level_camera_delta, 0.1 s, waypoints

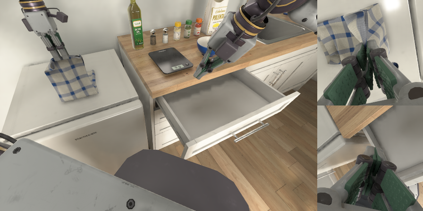R 130 243 350, -32 91 27, 84 41 -37, 0. L -390 278 501, 4 99 -11, 38 -11 -92, 4. Camera 553, 0 76 65, 100 0 0

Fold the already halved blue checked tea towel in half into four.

R500500500500500501501 L489519529493501497498
